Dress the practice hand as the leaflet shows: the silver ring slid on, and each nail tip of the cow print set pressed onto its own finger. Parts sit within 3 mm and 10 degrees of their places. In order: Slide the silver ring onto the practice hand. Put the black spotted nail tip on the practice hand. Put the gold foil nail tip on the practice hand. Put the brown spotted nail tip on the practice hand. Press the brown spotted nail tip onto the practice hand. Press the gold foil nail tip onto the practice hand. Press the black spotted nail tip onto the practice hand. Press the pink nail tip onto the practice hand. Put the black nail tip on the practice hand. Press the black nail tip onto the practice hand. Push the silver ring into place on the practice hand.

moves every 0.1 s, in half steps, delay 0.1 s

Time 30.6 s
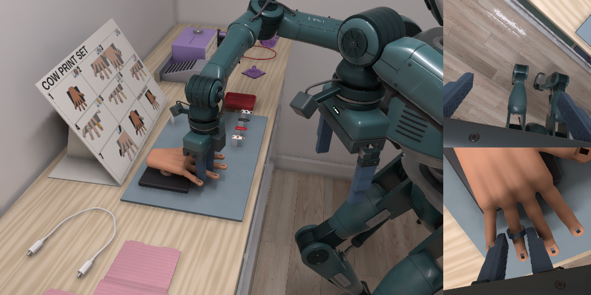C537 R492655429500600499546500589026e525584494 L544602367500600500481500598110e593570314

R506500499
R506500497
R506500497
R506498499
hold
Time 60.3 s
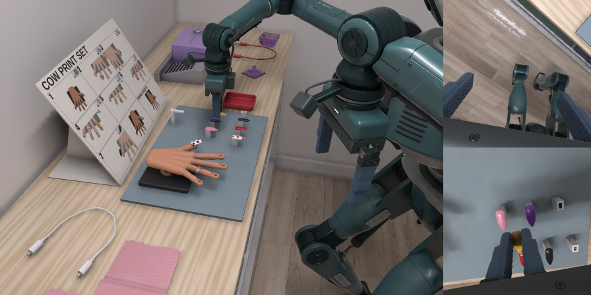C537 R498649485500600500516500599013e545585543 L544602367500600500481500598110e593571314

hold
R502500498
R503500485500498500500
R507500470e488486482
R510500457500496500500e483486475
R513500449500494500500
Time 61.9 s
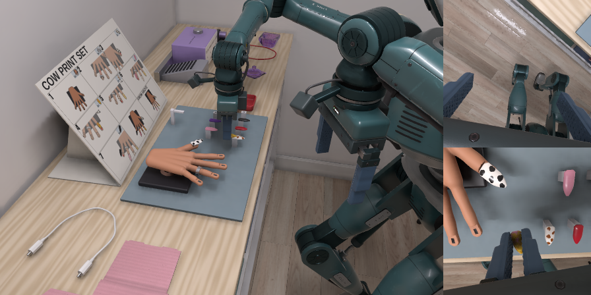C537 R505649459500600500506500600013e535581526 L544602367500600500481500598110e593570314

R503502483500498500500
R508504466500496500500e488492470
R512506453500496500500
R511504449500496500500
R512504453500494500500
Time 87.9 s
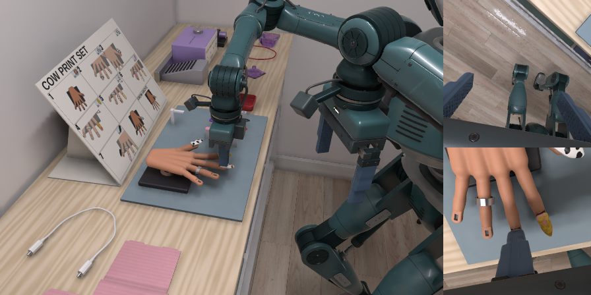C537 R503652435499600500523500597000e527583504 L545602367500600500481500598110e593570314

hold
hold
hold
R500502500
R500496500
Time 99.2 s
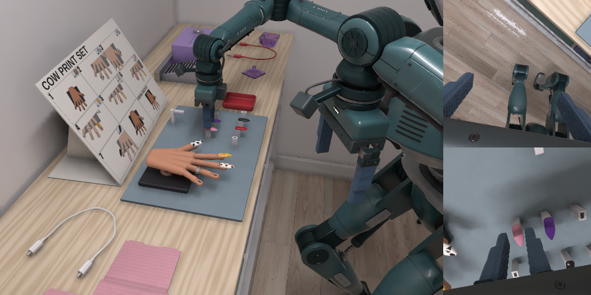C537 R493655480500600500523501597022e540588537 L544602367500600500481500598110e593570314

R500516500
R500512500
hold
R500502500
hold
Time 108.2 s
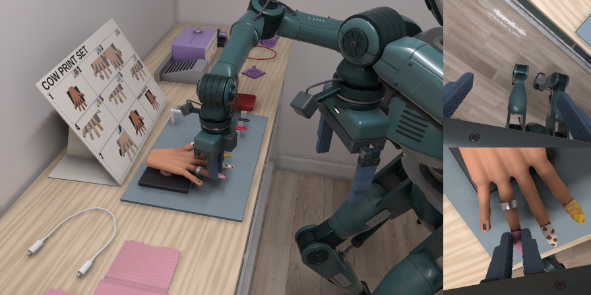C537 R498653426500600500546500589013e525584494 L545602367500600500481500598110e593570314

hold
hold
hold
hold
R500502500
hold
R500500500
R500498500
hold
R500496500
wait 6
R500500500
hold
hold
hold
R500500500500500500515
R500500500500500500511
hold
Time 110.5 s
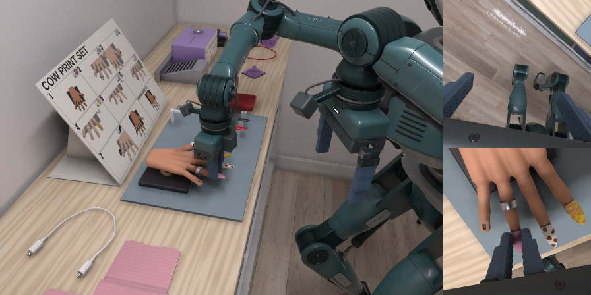C537 R498653426500600500546500589020e525584494 L544602367500600500481500598110e593570314

hold
R500498500
R500494500
R500488500
R500486500
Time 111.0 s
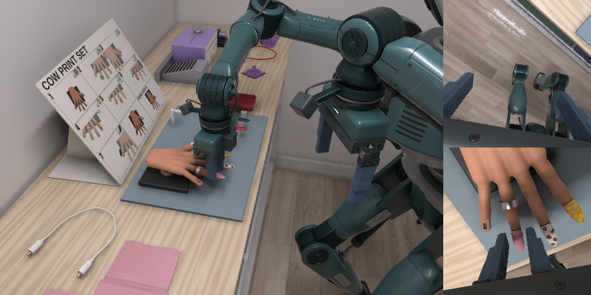C537 R498652426500600500546500589024e525584494 L544602367500600500481500598110e593570314

R500484500
R500484500
R500486500
hold
hold
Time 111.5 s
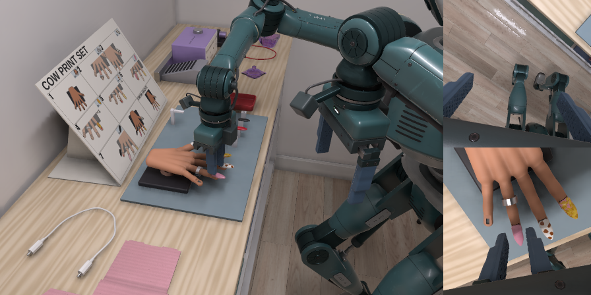C537 R498648426500600499546500589024e526582495 L545602367500600500481500598110e593570314

hold
R503496516500498500500
R508492531500496500500
R510492541500496500500
R513494546500496500500
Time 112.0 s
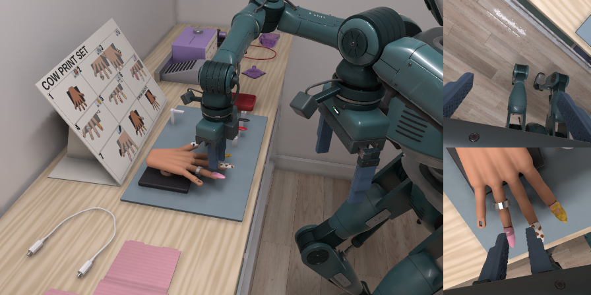C537 R499647431500600499544501590024e527581500 L545602367500600500481500598110e593570314

R514496552500494500500
R515496556500494500500
R516496562502494500500
R516498566502494500500
R519500568500492500500e524496563
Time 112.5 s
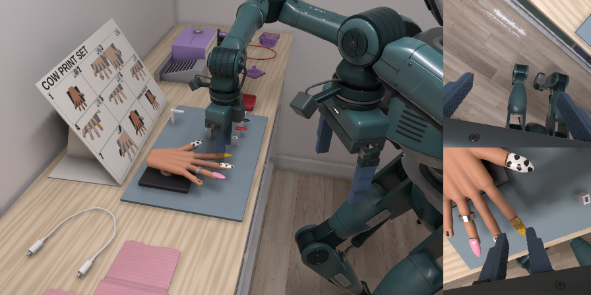C537 R503646447500600500539500592024e531581516 L544602367500600500481500598110e593570314

R519502568500492500500
R519502570500494498500
R518502572502494498500
R518502572502492500500
R519504570500492500500
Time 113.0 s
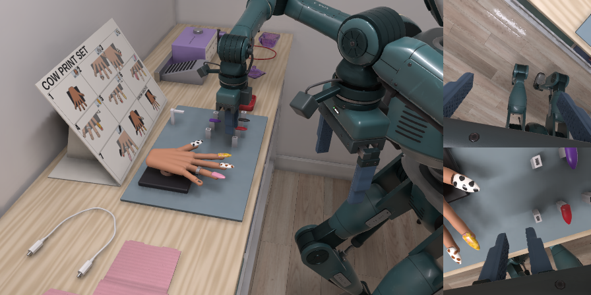C537 R508646466500600500532500595024e539582534 L544602367500600500481500598110e593571314

R519506568500494500500
R516508566502494500500e540510551
R514510563502494500500e539510546
R513510559500494500500e538516542
R512512553500494500500e535518536
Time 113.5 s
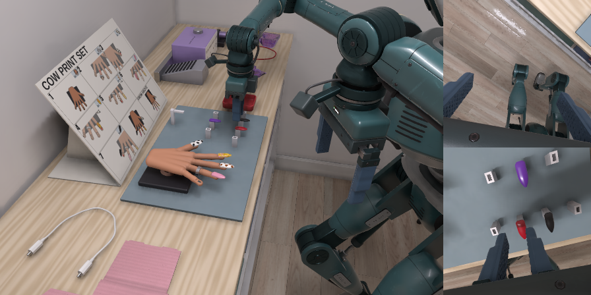C537 R513649483499600500527501596024e550586548 L544602367500600500481500598110e593570314

R511514547500494500500e532518531
R511518539e527518523
R509520529502496500500e519512517
R505514515
hold
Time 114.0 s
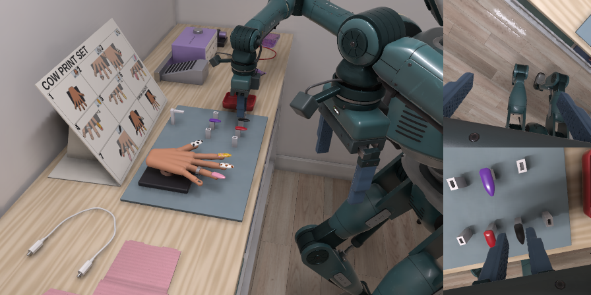C537 R516653493499600500523500597024e557590554 L544602367500600500481500598110e593570314

hold
hold
R500506500500500500497
R500512500
R500516500498500498500
R500518500
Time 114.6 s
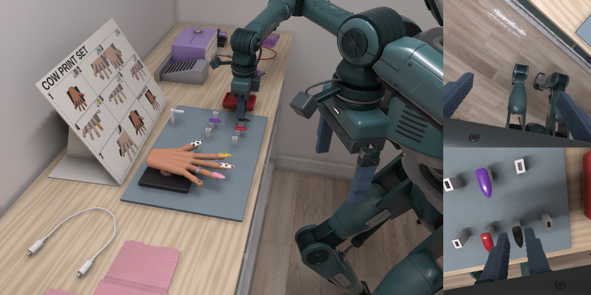C537 R516655492500600500523500597021e557590554 L544602367500600500481500598110e593570314

R502516502
R502514500
R500508500
hold
hold
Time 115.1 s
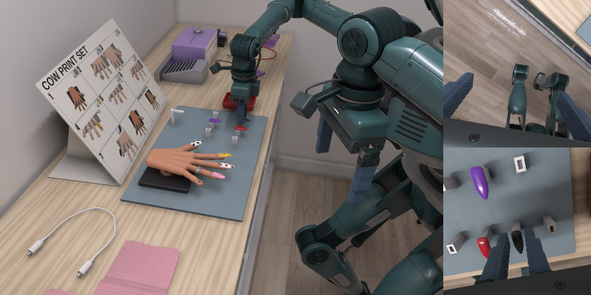C537 R516658493500600499523501597021e557591554 L544602367500600500481500598110e593570314

R500500500
R500500500500502500495
hold
R500500500500500500495
hold
R500500500500500500496
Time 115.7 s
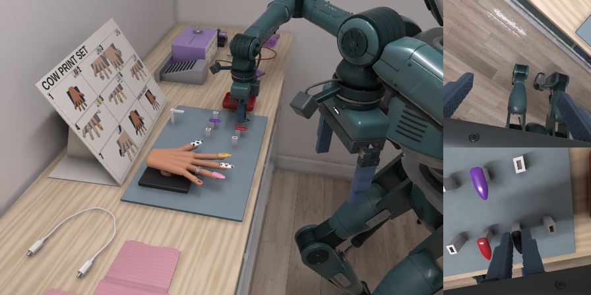C537 R516658493500600499523501597013e557591554 L544602367500600500481500598110e593570314

hold
R500500500500500500497
R500500500500500500497
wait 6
R500498500
R500494500
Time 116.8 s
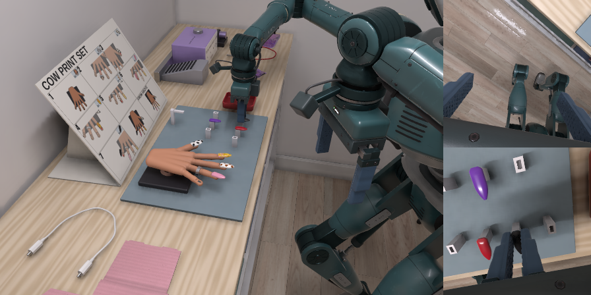C537 R516658493500600499523501597012e557591554 L544602367500600500481500598110e593570314

R500492500
R500490500
R500490500
R500488498
R499484494500502500500
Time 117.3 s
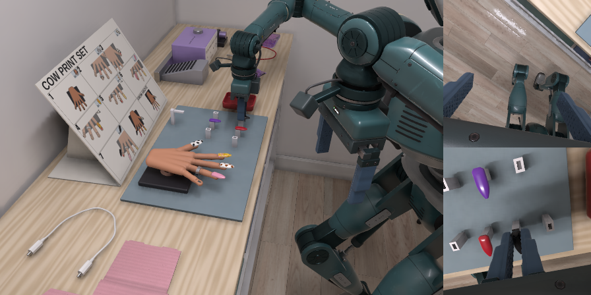C537 R516656493500600499523501597012e557591554 L544602367500600500481500598110e593570314

R496478491500504500500
R493478485500506500500
R490480479500506500500
R489482472500506500500
R488484468500506500500
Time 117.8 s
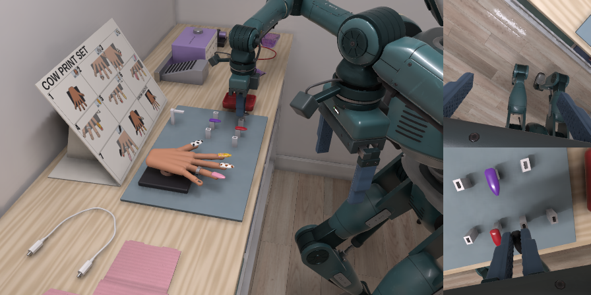C537 R514650489500600499527501596012e553588551 L544602367500600500481500598110e593570314

R489486463500508500500
R487488462500508500500
R484488458500508500500e471480467
R484490456500508500500e471478463
R483490454500510500500
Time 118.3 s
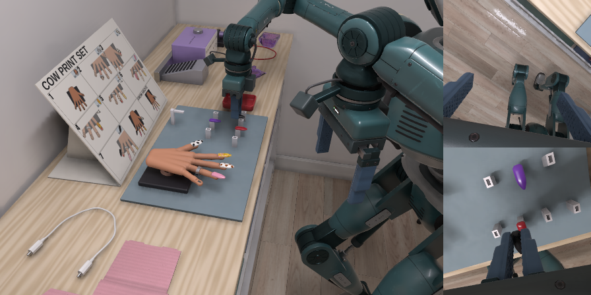C537 R510646478500600499534500594012e545583542 L544602367500600500481500598110e593570314

R483492452500510500500
R483494450498510500500
R482494448498510500500
R482494448500510500500
R482496448500510500500
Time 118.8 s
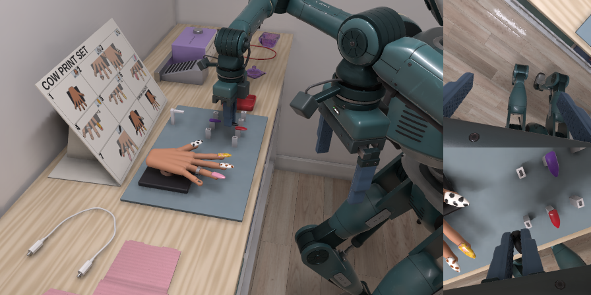C537 R505645465500600499543501590012e537581531 L544602367500600500481500598110e593570314

R482496448500510502500
R482496448500510502500
R480498447500510500500
R480500449498510500500e482492448
R482500448498510500500
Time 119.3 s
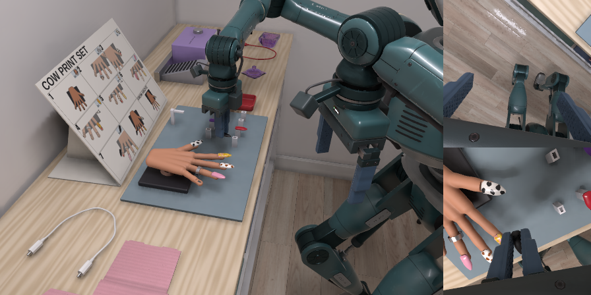C537 R500644451500600500552500586012e531579517 L544602367500600500481500598110e593570314

R482500448500510500500
R482502448500510500500
R483502452500508500500
R483502454498508502500
R483504454498510502500
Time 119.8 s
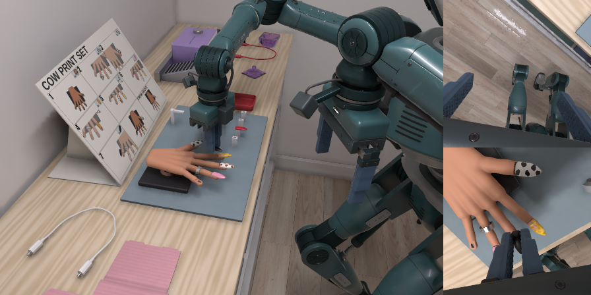C537 R495644437501600500559500581012e527580503 L544602367500600500481500598110e593570314

R484506456500510500500
R484508458500508500500
R487508462500506500500
R487510464500506500500
R488512468500506500500
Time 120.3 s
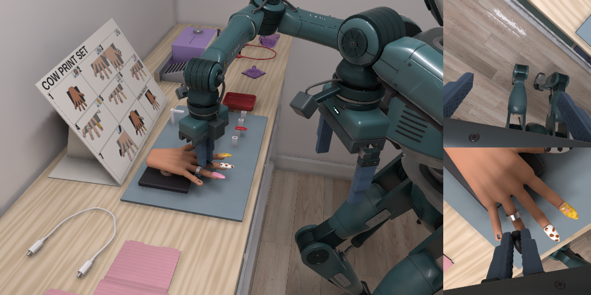C537 R491646425501600500566500576012e526583491 L544602367500600500481500598110e593570314

R489514472500506502500
R492518479498506502500
R493518485498506500500
R497512493
hold
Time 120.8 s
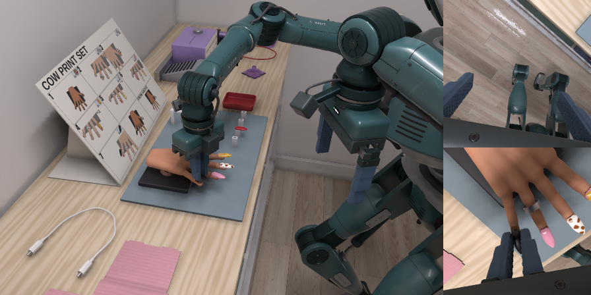C537 R489650420500600499569501572012e525586485 L544602367500600500481500598110e593570314

hold
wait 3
R500502500
hold
R502504500502500500500
R502504500
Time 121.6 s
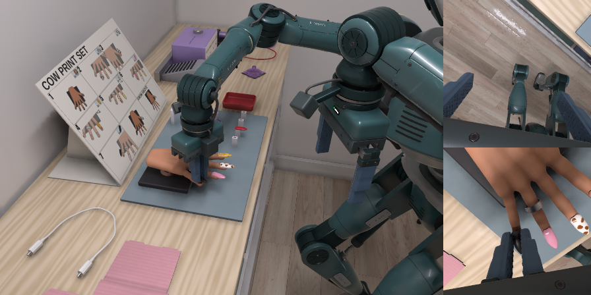C537 R489651420500600499569501572012e525586485 L544602367500600500481500598110e593570314

R500504500
R500504500
R500506500
R500506502
R500504502
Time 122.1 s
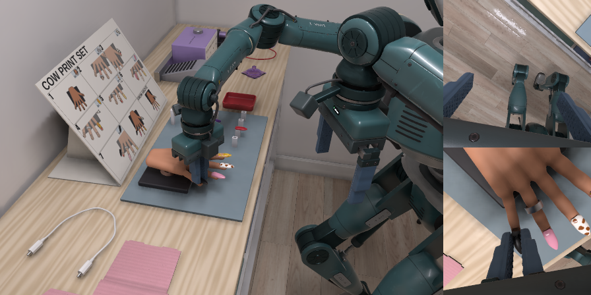C537 R489652420500600500569500572012e525586485 L544602367500600500481500598110e593570314

R500504502
R500506502
R500508502
hold
R500500500500500500500
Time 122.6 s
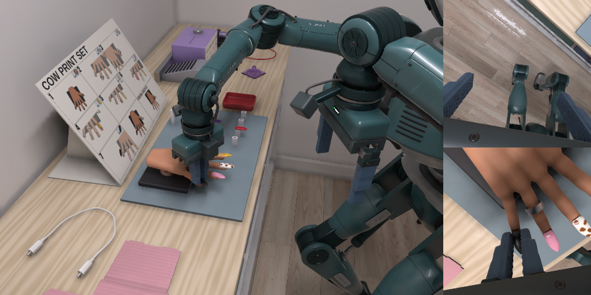C537 R489653420500600499569500572012e525587485 L545602367500600500481500598110e593570314

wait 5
R500500500
hold
R500502500
R500504500
hold
R500506500
hold
R500508500
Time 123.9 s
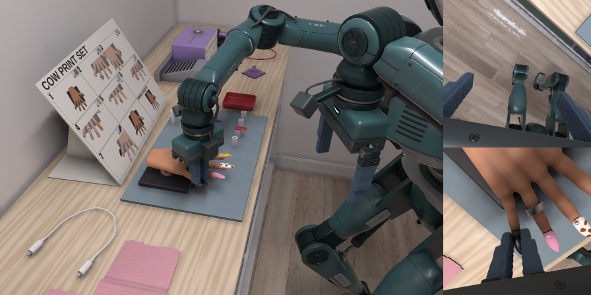C537 R489653420500600499569501572012e525587485 L545602367500600500481500598110e593570314

hold
hold
hold
hold
hold
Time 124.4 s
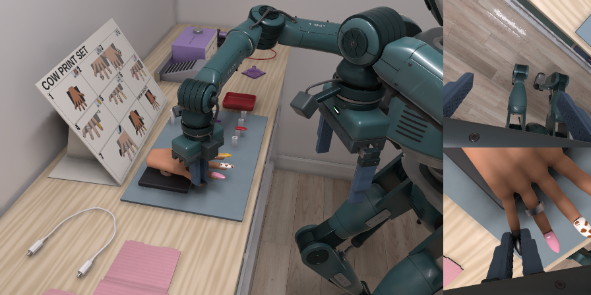C537 R489653420500600499569501572012e525587485 L545602367500600500481500598110e593570314

hold
hold
R500502500
R500500500
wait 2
R500500500500500500514
R500500500500500500507
hold
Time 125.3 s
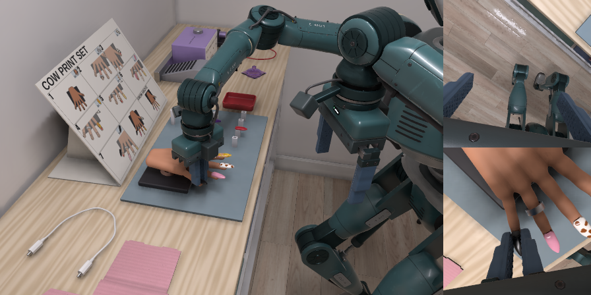C537 R489653420500600499569500572020e525587485 L544602367500600500481500598110e593570314

hold
R500498500
R500494500
R500488500
R500484500
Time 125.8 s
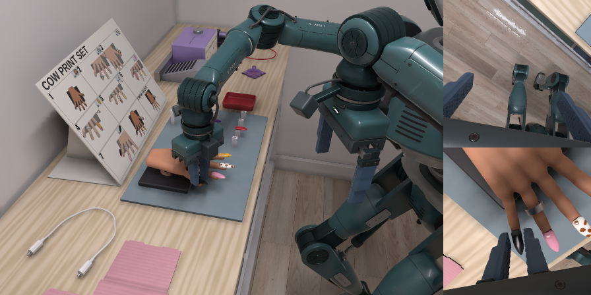C537 R489652420500600499569500572019e525586485 L544602367500600500481500598110e593570314

R502488500
R502494500
hold
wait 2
R500500500500500500495
hold
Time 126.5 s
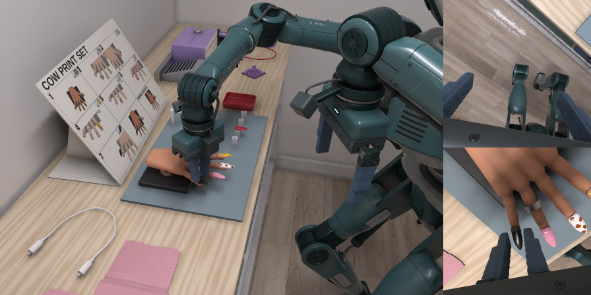C537 R489650420500600499569500572019e525585485 L544602367500600500481500598110e593570314

hold
R500500500500500500496
hold
R500500500500500500497
hold
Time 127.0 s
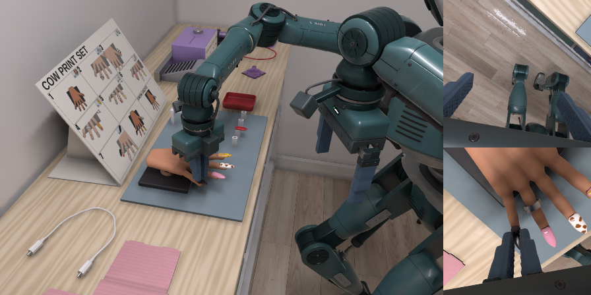C537 R489650420500600499569500572005e525585485 L544602367500600500481500598110e593570314

R500502500500500500497
hold
hold
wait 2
R498502498
hold
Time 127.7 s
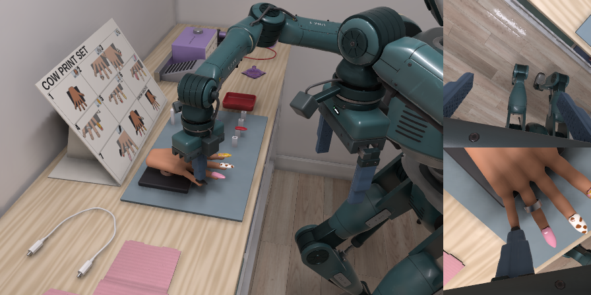C537 R489650420500600499569500572000e525586485 L544602367500600500481500598110e593570314

R500504498
R502504500
R500504500
hold
R500504500
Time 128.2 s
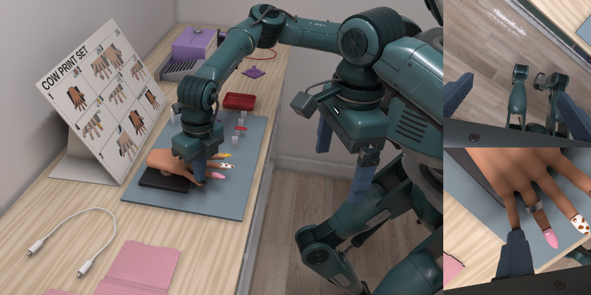C537 R489651420500600499569500572000e525586485 L544602367500600500481500598110e593570314

hold
R500504500
R500504500
R500506500
R500508500
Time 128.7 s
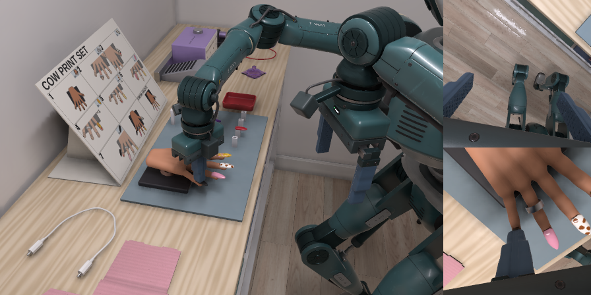C537 R489651420500600499569501572000e525586485 L545602367500600500481500598110e593570314

hold
R500510500
hold
hold
hold
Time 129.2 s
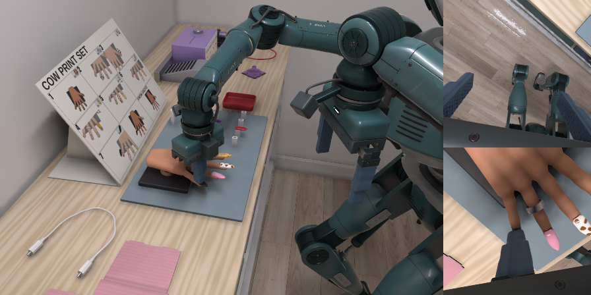C537 R489652420500600499569501572000e525587485 L545602367500600500481500598110e593570314

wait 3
R500502500
R500496500
R500490500
R500488500
R500492500
hold
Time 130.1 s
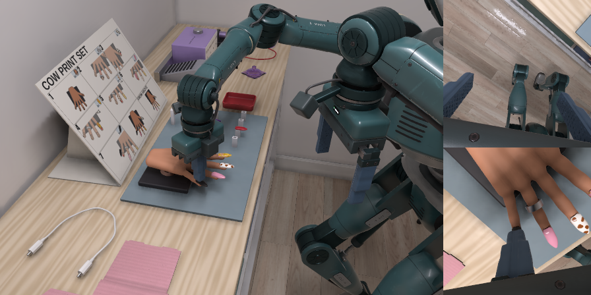C537 R489650420500600499569500572000e525586485 L545602367500600500481500598110e593570314

hold
hold
R501494506500494500524
R501488514500486500500
R502488522500482500500
R504494530500478500500
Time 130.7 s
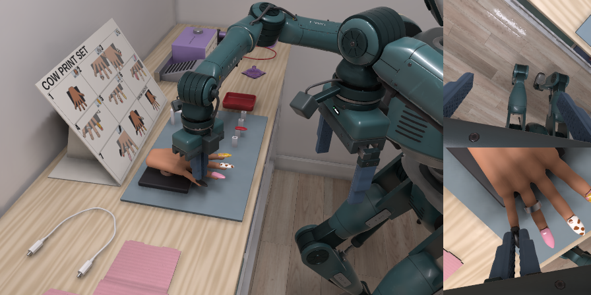C537 R489649422500600499564501577017e525585488 L544602367500600500481500598110e593570314

R504500532500478500500
R502504530500478500500
R502510524502480500500
R503514516502484500500
R501510508500490500500
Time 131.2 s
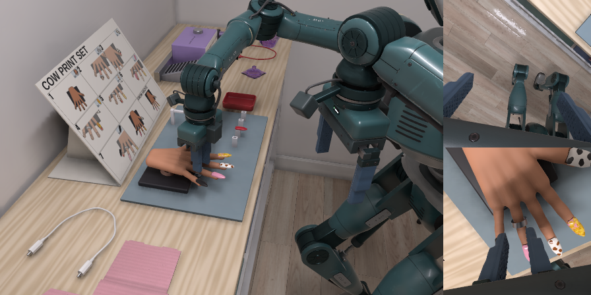C537 R490650429500600500548500588024e525585495 L544602367500600500481500598110e593570314

hold
hold
hold
R502502500
hold
R502504500
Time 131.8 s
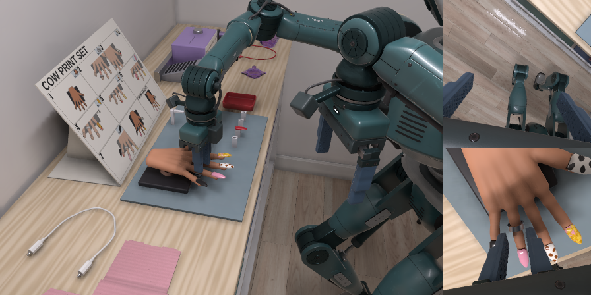C537 R490651430500600500546500589024e525586495 L544602367500600500481500598110e593570314

R500506500
R500508500
R500506500
R500506500
R500504500
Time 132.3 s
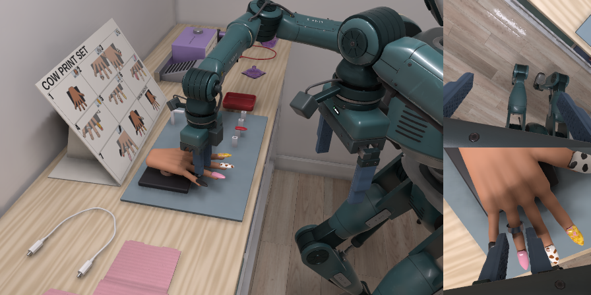C537 R490652429500600499546501589024e525586495 L544602367500600500481500598110e593570314

R500504500
R500504500
hold
R500502500
R500502500
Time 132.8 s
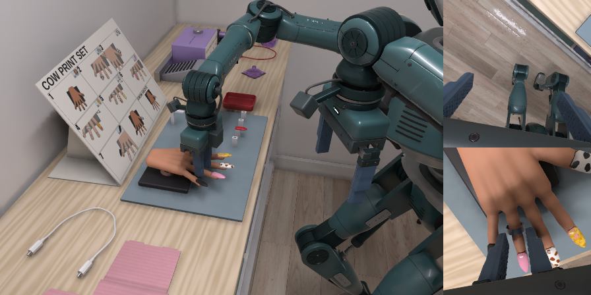C537 R490653429500600500546500589024e525587495 L545602367500600500481500598110e593570314

R500504500
hold
R500500500
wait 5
R500500500500500500496
hold
R500502500500500500496
hold
